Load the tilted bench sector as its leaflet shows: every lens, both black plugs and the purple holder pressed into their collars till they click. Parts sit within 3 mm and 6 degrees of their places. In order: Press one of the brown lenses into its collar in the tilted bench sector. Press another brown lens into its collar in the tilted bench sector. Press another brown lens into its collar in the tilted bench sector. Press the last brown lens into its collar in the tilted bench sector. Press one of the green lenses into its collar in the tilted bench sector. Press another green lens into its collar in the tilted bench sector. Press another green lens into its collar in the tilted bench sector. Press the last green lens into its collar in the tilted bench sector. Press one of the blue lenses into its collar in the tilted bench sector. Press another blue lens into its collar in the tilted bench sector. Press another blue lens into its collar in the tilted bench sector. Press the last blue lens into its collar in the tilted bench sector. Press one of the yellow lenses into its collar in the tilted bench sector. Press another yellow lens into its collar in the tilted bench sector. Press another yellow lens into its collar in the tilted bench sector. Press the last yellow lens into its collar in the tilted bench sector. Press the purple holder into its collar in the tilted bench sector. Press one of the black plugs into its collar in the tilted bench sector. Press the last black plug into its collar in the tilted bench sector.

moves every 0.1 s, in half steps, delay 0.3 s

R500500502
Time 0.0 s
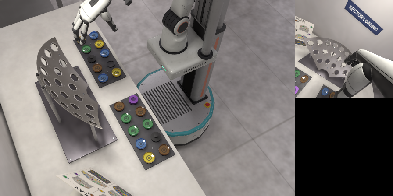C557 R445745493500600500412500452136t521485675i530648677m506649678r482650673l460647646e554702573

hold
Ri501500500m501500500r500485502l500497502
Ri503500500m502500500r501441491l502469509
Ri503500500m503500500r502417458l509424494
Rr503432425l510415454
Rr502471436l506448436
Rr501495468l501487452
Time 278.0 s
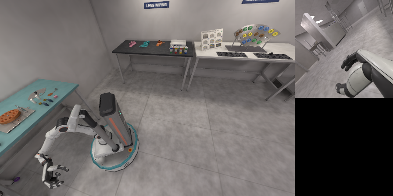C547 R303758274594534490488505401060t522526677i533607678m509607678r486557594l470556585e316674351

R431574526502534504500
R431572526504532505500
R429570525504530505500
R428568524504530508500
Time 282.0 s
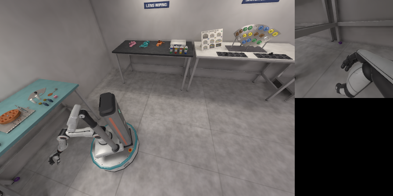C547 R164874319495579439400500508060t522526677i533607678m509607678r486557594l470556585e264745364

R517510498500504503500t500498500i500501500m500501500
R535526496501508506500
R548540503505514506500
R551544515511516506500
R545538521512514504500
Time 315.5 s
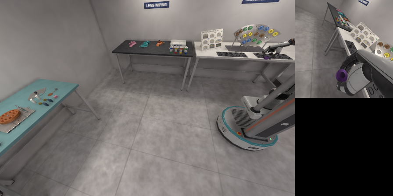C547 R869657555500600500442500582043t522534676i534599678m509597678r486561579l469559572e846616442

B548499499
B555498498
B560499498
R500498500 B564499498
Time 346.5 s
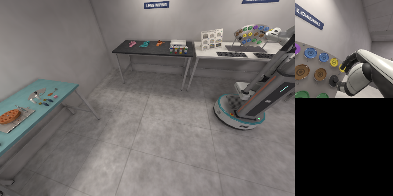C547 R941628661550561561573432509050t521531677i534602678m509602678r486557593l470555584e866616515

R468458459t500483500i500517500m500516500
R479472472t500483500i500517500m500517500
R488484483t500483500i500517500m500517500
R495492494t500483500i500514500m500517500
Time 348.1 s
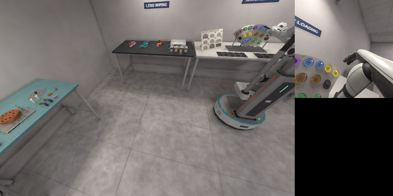C547 R929613646549562561573432510136t521484675i534648677m509648678r486557594l469556585e864618499

hold
hold
hold
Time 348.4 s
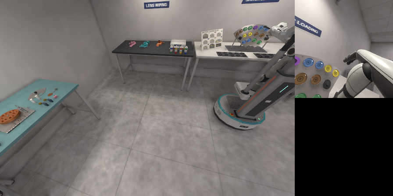C547 R929613646549562561573432510136t521484675i534648677m509648678r486557594l469556585e864618499

hold
hold
hold
hold
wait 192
done
